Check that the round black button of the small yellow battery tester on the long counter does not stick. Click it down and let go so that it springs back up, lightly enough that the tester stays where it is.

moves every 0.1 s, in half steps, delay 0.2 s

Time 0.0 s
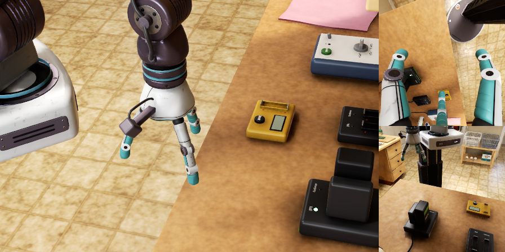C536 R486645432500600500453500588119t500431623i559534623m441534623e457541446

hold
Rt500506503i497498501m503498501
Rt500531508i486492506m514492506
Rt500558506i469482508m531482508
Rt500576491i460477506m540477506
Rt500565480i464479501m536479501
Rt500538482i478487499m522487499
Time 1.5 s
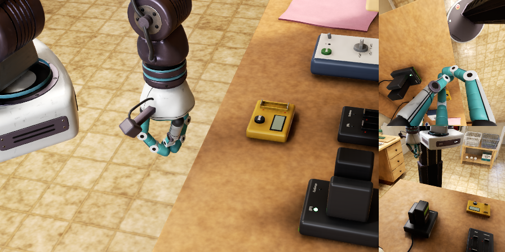C536 R486645432500600500453500588014t500518614i510506608m490506608e457541446

Rt500494502i502501497m498501497
Ri501501498m499501498
R508500517
R521500544
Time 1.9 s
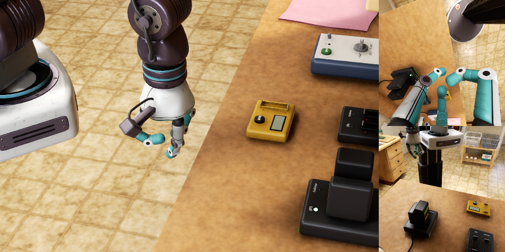C536 R486645432500600500453500588007t500501623i513507593m487507593e457541446

R534502569
R542506588
R547508597
R549508597
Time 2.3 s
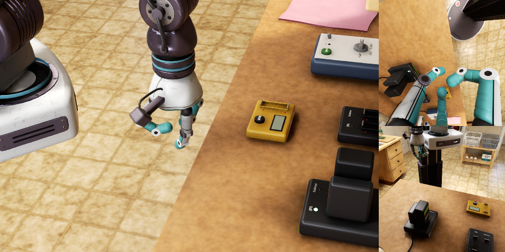C536 R491646443500600500453500588008t500500623i514508591m486508591e461542453

R549510597500500498500
R549514595
R549518595
R547520593
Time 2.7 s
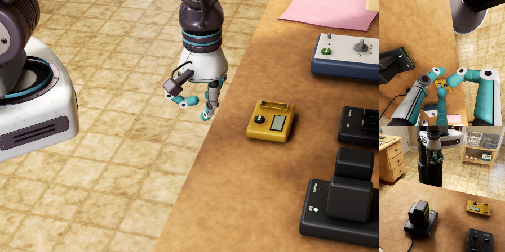C536 R502648464500600500453500588008t500500623i514508591m486508591e468546464

R547524593
R547528593
R547534593
R545540591502500498500
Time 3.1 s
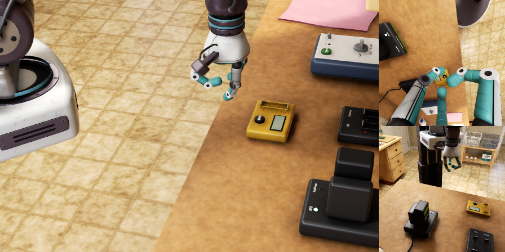C536 R512653484500600500453500588008t500500623i514508591m486508591e476554476

R542548586
R539556580
R536560570
R530560555
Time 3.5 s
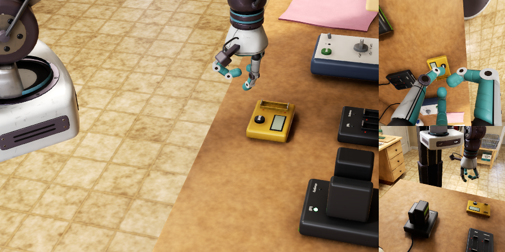C536 R521662503500600500453500588008t500500623i514508591m486508591e483569488

R520556538
R513548525
R508532513
R504512504502500498500
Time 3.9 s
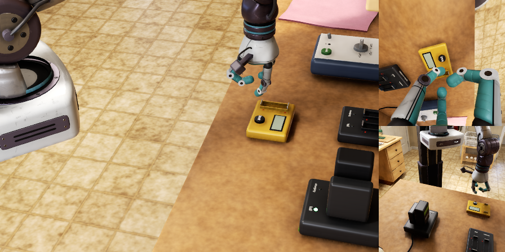C536 R527676515500600500453500588008t500500623i514508591m486508591e487583494

hold
R500498496
hold
R500514496
